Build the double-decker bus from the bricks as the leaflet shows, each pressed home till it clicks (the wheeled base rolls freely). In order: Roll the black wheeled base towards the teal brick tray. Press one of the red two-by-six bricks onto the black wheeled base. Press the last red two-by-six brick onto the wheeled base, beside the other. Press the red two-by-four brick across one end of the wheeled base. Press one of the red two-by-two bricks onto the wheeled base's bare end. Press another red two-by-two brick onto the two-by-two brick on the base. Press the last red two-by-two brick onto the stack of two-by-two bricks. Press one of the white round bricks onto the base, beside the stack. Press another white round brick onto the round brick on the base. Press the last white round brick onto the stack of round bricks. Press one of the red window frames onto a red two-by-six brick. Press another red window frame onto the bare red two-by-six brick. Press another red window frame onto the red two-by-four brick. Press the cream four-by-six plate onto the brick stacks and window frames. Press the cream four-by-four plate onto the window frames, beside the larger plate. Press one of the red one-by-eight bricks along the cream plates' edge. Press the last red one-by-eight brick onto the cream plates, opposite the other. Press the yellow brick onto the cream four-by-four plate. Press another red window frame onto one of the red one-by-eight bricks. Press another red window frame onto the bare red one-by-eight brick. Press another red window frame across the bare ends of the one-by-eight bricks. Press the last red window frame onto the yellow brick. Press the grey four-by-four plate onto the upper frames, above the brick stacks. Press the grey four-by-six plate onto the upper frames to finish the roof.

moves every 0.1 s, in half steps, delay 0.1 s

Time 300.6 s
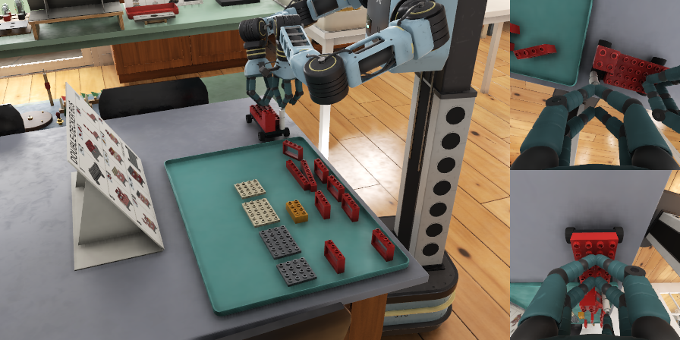C531 R504666630510594468596499530000t519496631i519506631m481505631r481494631e540621712 L522656609500600500446500584000t518505631i519495631m481495630r481505630e541610535

L503504499
L503504499
hold
L501502498
hold
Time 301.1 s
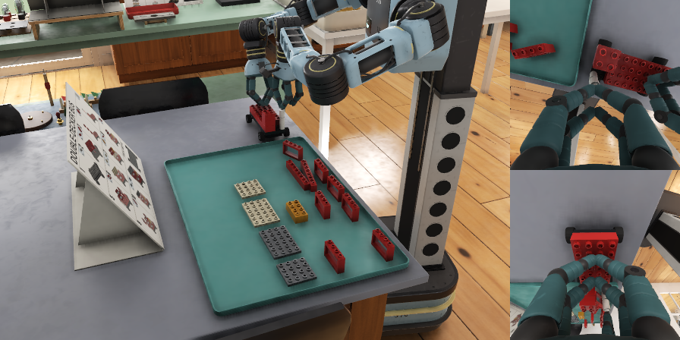C531 R504666630510594468596499530000t519496631i519506631m481505631r481494631e540620712 L522657609500600500446500584000t518505631i519495631m481495630r481505630e541610535

L502502496
hold
L502502495
Lt500491496i500514493m500512494r500488494
Lt500494498i500510496m500507497r500493497
R501504498 Lt500494497m500508496r500492496
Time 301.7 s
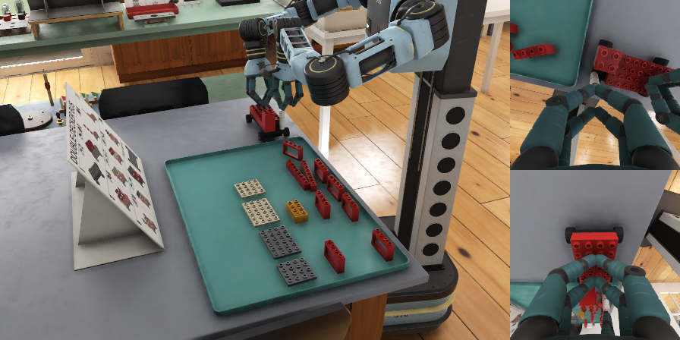C531 R504666630510594468596500530000t519496631i519506631m481505631r481494631e540620712 L522658608500600500446500584000t518505631i519494631m481495630r481505630e541610534

L501500498t500493497i500512495m500510496r500490496
Lt500492496i500513494m500511495r500489495
R502502501 Lt500491496i500515493m500512494r500488494
Lt500490495i500516492m500514493r500486493
Lt500489495i500517491m500515493r500485493
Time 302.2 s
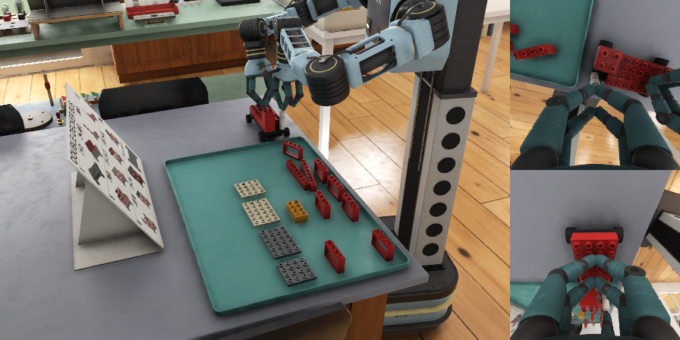C531 R504666630510594468596499530000t519496631i519506631m481505631r481494631e540621712 L522658608500600500446500584000t518505631i519494632m481494631r481506631e541610534

Li500518490m500516492r500484492
Lt500488494i500519489m500517491r500483491
Lt500487494i500520489m500518490r500482490
L501502498i500521489
Lt500487493
L501504498
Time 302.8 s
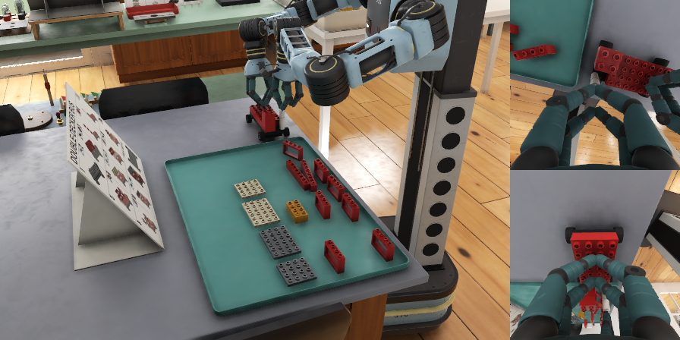C531 R504666630510594468596500530000t519496631i519506631m481505631r481494631e540620712 L522658608500600500446500584000t518505631i519495631m481495631r481505631e541610534

R501504498 L503506499
hold
hold
R503502499 L501504498
L499506497
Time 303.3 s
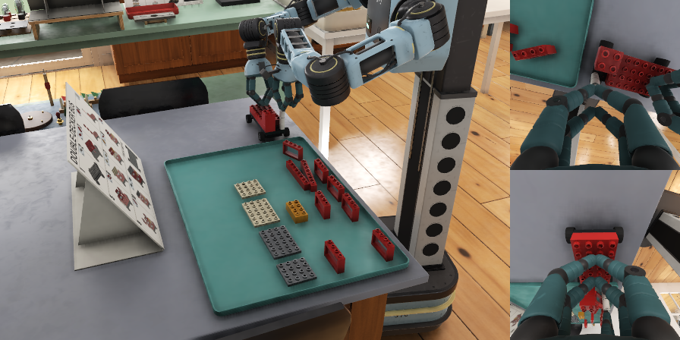C531 R504666630510594468596499530000t519496631i519506631m481505631r481494631e540621712 L522658608500600500446500584000t518505631i519494632m481495631r481505631e541610534

hold
L501506498
R502504501
L502508501
L500500500
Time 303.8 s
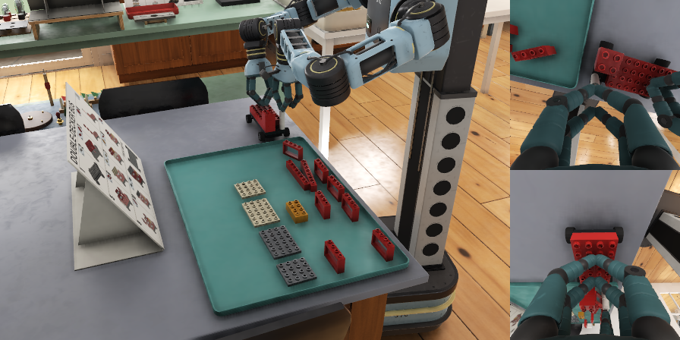C531 R504666630510594468595500530000t519496631i519506631m481505631r481494631e540621712 L522658608500600500446500584000t518505631i519495632m481495631r481505631e541611534

hold
L501500498
hold
hold
hold
hold
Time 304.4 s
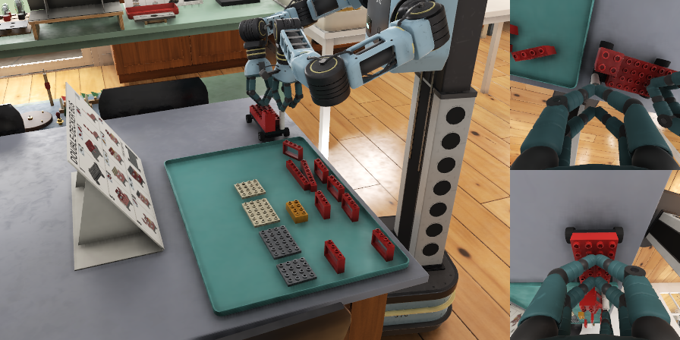C531 R504666630510594468596500530000t519496631i519506631m481505631r481494631e540621712 L522658608500600500446500584000t518505631i519495632m481495631r481505631e541611534

Rt500515492i500477487m500478487r500522487 L503488499t500484492i500524485m500522487r500478487
Rt500522486i500467477m500468477r500531477 L503474497t500477486i500533475m500531477r500469477
Rt500523485i500466475m500467475r500533475 L508462482t500476485i500535473m500533475r500467475
R501502498t500523485 L514458465500498500500
L520468446500488500500
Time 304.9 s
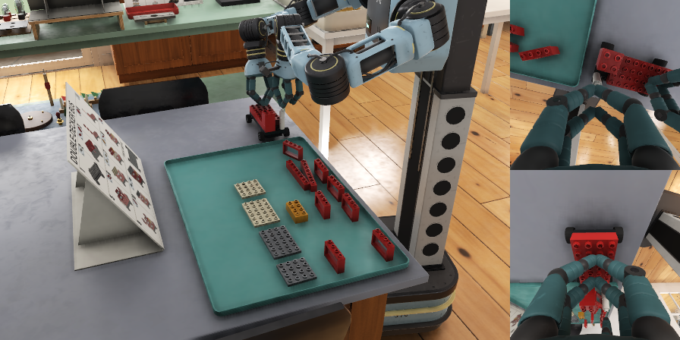C531 R504666630510594468596499530000t519497630i519506631m481505631r481495630e540621712 L522655606500600500445500584000t518504630i519495631m481495630r481505630e541609533

R501500498m500467475 L523482434498476499500i500535473
R503486499 L527496426499464497500
R501468503 L528506423499456497500i500534474m500532476r500468476
R495444520 L528510423499452497500t500486491i500524483m500522485r500478485
R488432541 L528510423498450499500t500504498i500501495m500500496r500500496
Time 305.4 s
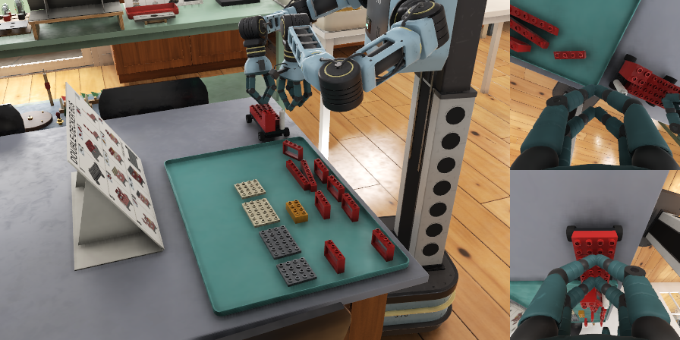C531 R504663630510594468596500530000t519497630i519506631m481504631r481495630e539620712 L527652593501600500430500571000t518504630i519495631m481495630r481505630e547608521

R478434567 L526512424498450499500t500517501i500484500m500484501r500516501
R471446588500500500500 L526512424498450499500t500517501i500482500m500482501r500518501
R468458600 L524512423498450499500t500514502i500484502
R469464602t500522486m500468475r500532476 L523510420498450499500
R473468604t500508495i500481488m500482488r500518489 L525510419498450499500
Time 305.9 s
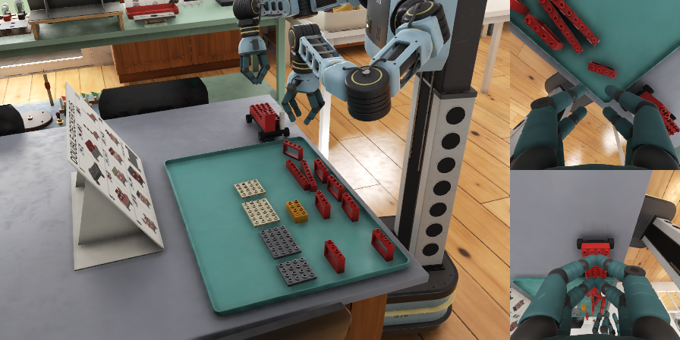C531 R498652645510594468596500529000t519497630i519506631m481504631r481495630e542614719 L531654578501600500410500543026t518522631i519479631m481479631r481521631e560608508

R474468602t500479502i500514501m500516501r500485501 L527510420501450498500
R476470592t500459502i500535502m500538502r500462502 L528510423500450500500
R480474579i500542501r500462502 L528512423498450499500
R484480559t500472499m500533500r500467500 L527512422498450499500
R487486543m500518498 L526514424499452497500
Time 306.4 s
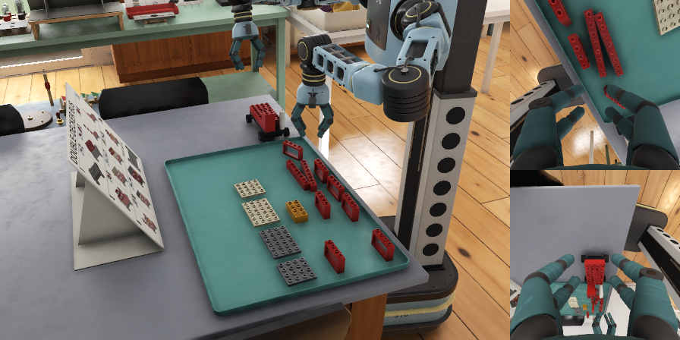C531 R493646664510594468596500529060t519460633i519536633m481535633r481464633e547609727 L536657562501600501400501509029t518523631i519477631m481477631r481523631e576604497

R493490525 L525520426501452498500
L522530431500452500500
L518538447498460499500
L514542465498470499500
L508538482498482499500
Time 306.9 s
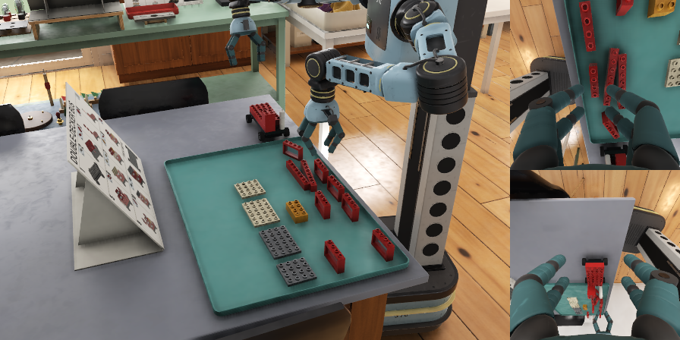C531 R492644668510594468596500529079t519452631i519547631m481548631r481452632e548607728 L540662548501600501403501477029t518523631i519477631m481477631r481523631e591597492

L503530493
L503520497
hold
hold
L502500501
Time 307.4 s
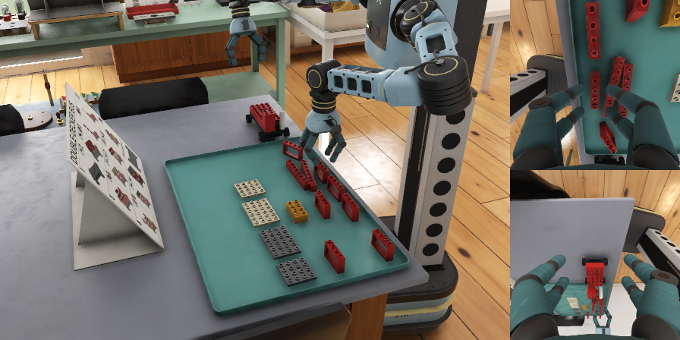C531 R492645668510594468596500529079t519452631i519548631m481548631r481452631e548607728 L541667547501600501404501471029t518523631i519477631m481477631r481523631e593598492

hold
hold
hold
hold
L501498503
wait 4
L503516497
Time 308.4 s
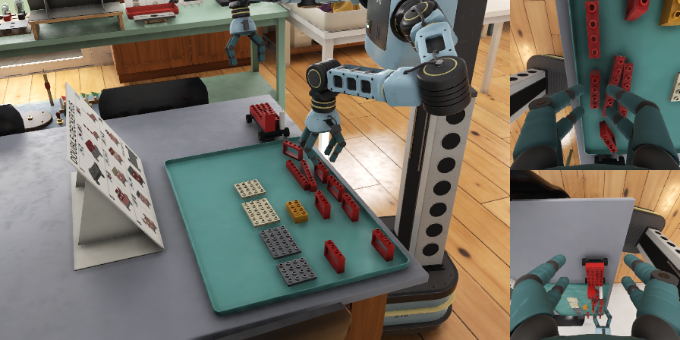C531 R492645668510594468596500529079t519452631i519548631m481548631r481452631e548607728 L541667547501600501404501471029t518523631i519477631m481477631r481523631e592598492

L504530495500502500500
L504538495
L503532499
L503520499
hold
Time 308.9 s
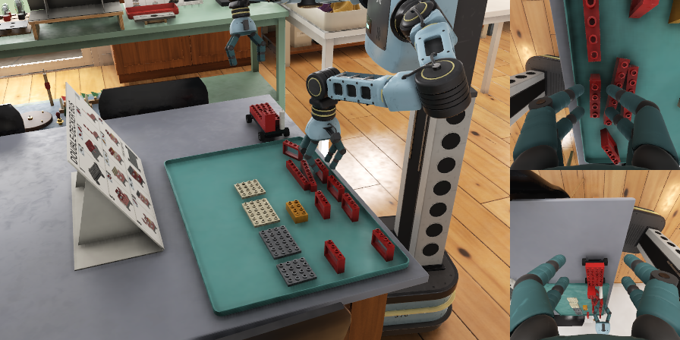C531 R492645668510594468596500529079t519452631i519548631m481548631r481452631e548607728 L541673547502600501404502472029t518523631i519477631m481477631r481523631e592599492

hold
hold
Lt500494500i500505500m500505500r500496500
hold
Lt500494500i500505500r500496500
Lt500494500i500505500m500505500r500496500
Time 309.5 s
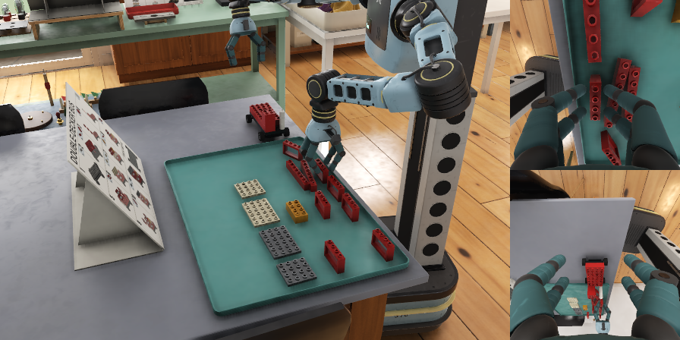C531 R492645668510594468596500529079t519452631i519548631m481548631r481452631e548607728 L541673547501600501404502472021t518518631i519481631m481480631r481520631e592600492

Lt500494500i500505500m500504500r500496500
Lt500494500i500505500m500504500r500496500
Lt500499500i500501500m500504500r500496500
Lm500505500r500496500
Li500500499r500496500
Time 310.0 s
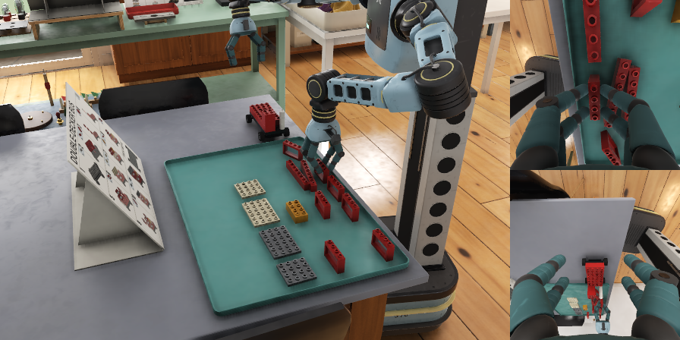C531 R492645668510594468596500529079t519452631i519548631m481548631r481452631e548607728 L541673547501600501404502472013t518514632i519484632m481485631r481515631e592599492

Lt500493497i500508497m500506498r500494498
Lt500484493i500522491m500519491r500480491
Lt500476487i500533481m500531481r500469481
Lt500475486i500536477m500535477r500466478
hold
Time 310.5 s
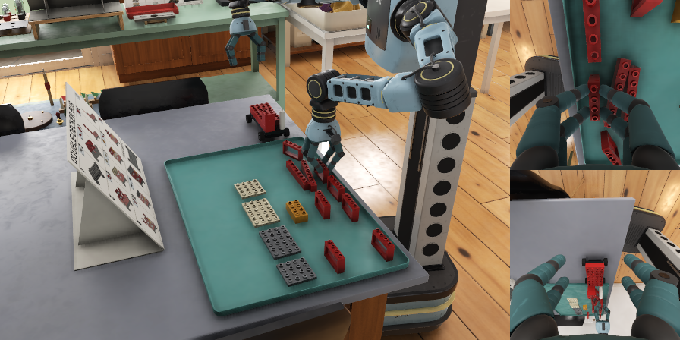C531 R492645668510594468596500529079t519452631i519548631m481548631r481452631e548607728 L541673547501600501404502472009t518511630i519486631m481487631r481513630e592599492

Lr500468479
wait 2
L502478501
L502454501
L501418503
L499394506
L487386523
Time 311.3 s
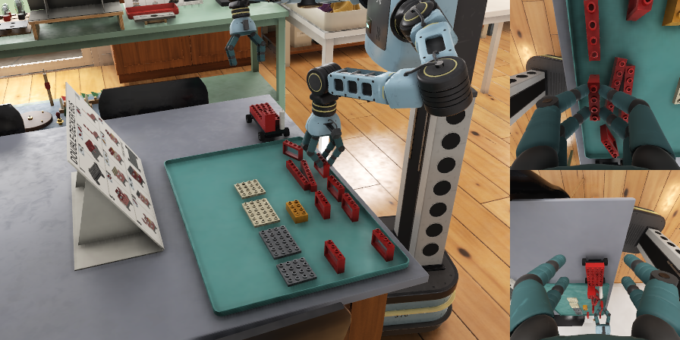C531 R492645668510594468596500529079t519452631i519548631m481548631r481452631e548607728 L541668547501600501404501472009t518511630i519486631m481487631r481512630e593598492

L475394546
L459424576e396526526
L447454599501500498500
L440476613t500477488
L439488620
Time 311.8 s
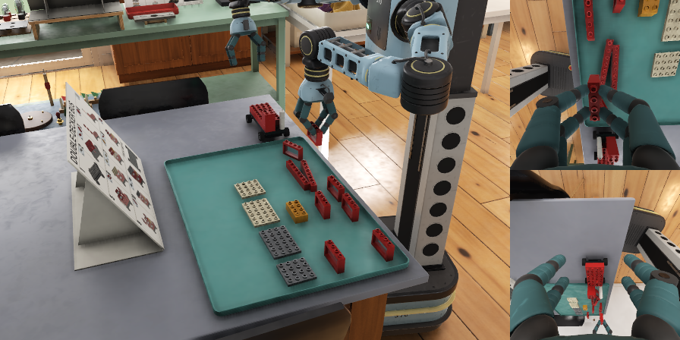C531 R492645668510594468596500529079t519452631i519548631m481548631r481452631e548607728 L535649556501600501404501472009t518511630i519486631m481487631r481512630e581599495

L440490624
L440490627502500501500
L439490626502500501500
L438490623e401496607
L437490621502500501500e412480607
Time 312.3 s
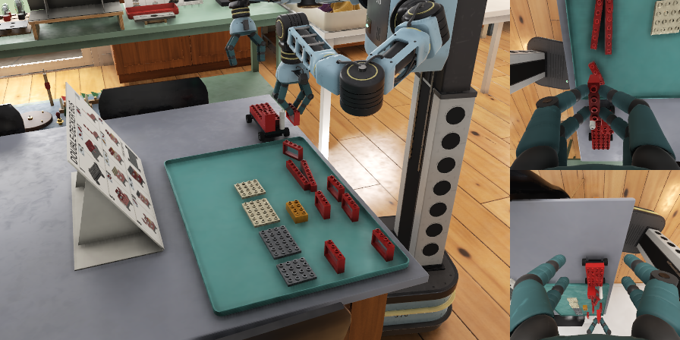C531 R492645668510594468596500529079t519452631i519548631m481548631r481452631e548607728 L522647581503600501404503472009t518511630i519486631m481487631r481512630e554606512

L435488620502500501500
L435490620
L435494620
L437512616504500502500
L439530606
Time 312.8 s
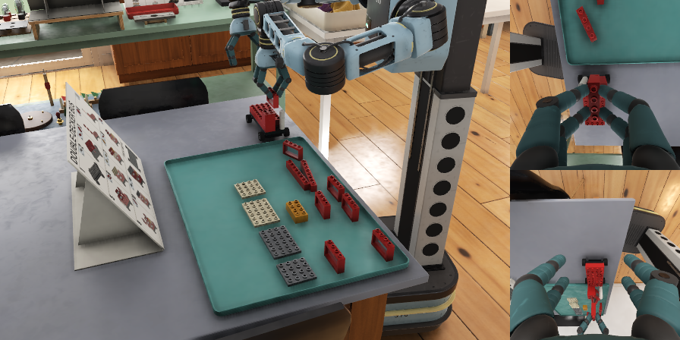C531 R492645668510594468596500529079t519452631i519548631m481548631r481452631e548607728 L509645605504600501404504472008t518511630i519486631m481487631r481512630e538603535

L455554574
L473570540m500535476
L490570513
L498558499
L501536498
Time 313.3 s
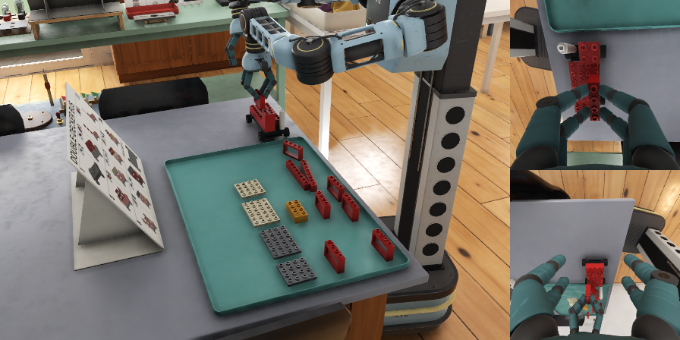C531 R492645669510594468596500529079t519452631i519548631m481548631r481452631e548607728 L500655620504600501404504472008t518511630i519486631m481487631r481512630e535605551

hold
L503506499
hold
hold
hold
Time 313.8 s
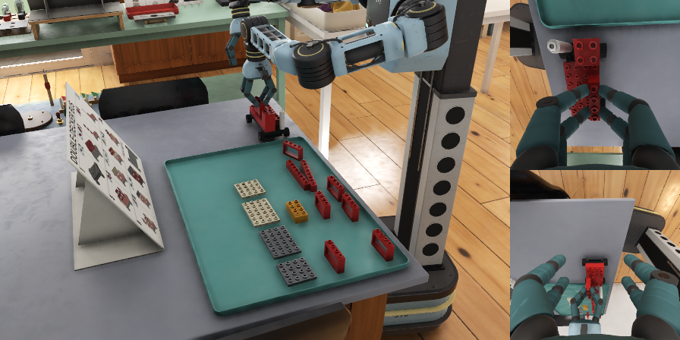C531 R492645668510594468596500529079t519452631i519548631m481548631r481452631e548607729 L500660620503600502404504472008t518511630i519486631m481487631r481512630e535607551

hold
hold
L502498496
hold
hold
Lt500478489
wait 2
L503500497
L504504495
hold
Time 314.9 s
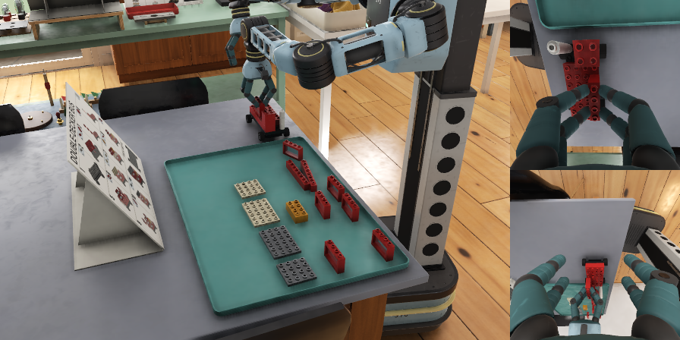C531 R492645668510594468596500529079t519452631i519548631m481548631r481452631e548607728 L500660620503600502404504472008t518511630i519486631m481487631r481512630e535607550

L502504495
L502502496
L502502496
L501502498
L501502498
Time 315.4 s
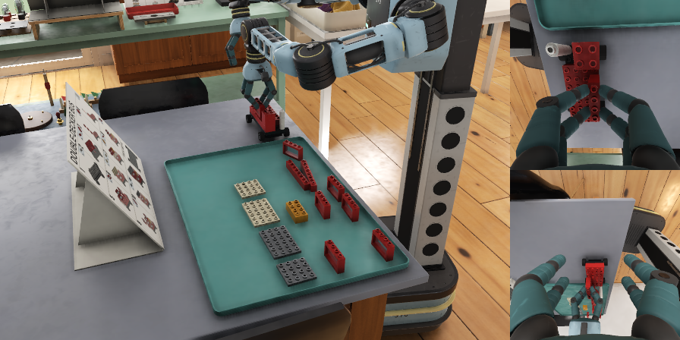C531 R492645668510594468596500529079t519452631i519548631m481548631r481452631e548607728 L500661619503600502404504472008t518511630i519486631m481487631r481512630e536607550

L503504499
hold
L503504497
L503504497
L503498499
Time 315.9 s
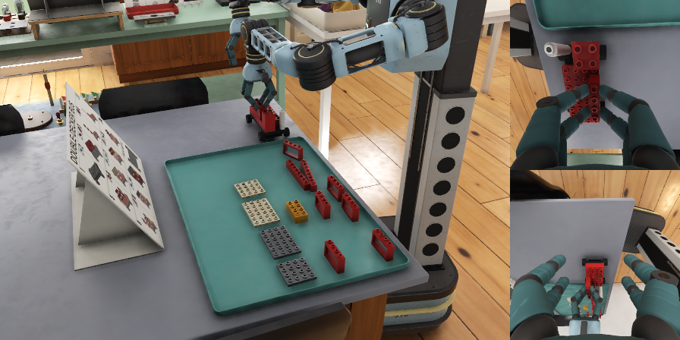C531 R492645668510594468596500529079t519452631i519548631m481548631r481452631e548607728 L500661619503600502404504472008t518511630i519486631m481487631r481512630e536608550

L503498499
hold
hold
hold
Lt500478489m500535475
hold
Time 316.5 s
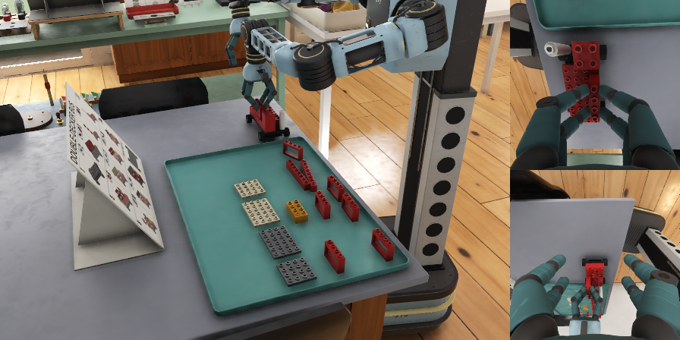C531 R492645668510594468596500529079t519452631i519548631m481548631r481452631e548607728 L501661619503600502404504472008t518511630i519486630m481487631r481512630e536608550

L503504499
L503510499
L503514499
L503518497
hold
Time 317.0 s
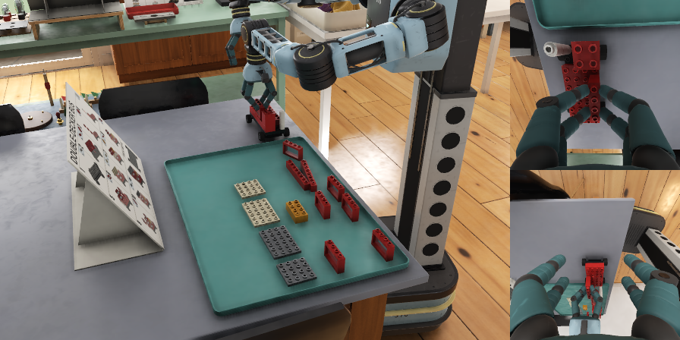C531 R492645668510594468596500529079t519452631i519548631m481548631r481452631e548607728 L501662619503600502404503472008t518511630i519486630m481488630r481512630e536608550

hold
hold
hold
L501512498
hold
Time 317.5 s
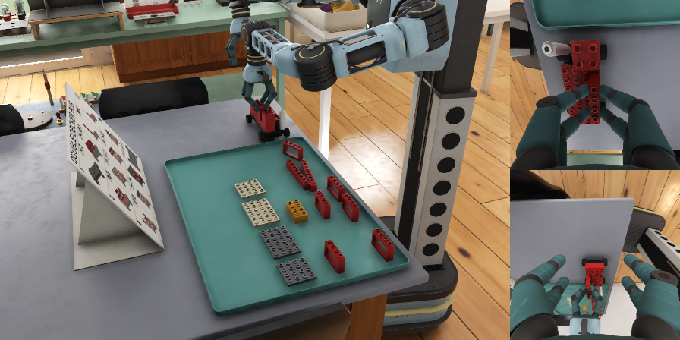C531 R492645668510594468596500529079t519452631i519548631m481548631r481452631e548607728 L501662619503600502404503472008t518511630i519486630m481488630r481512630e536608550

L503514497
hold
hold
hold
hold
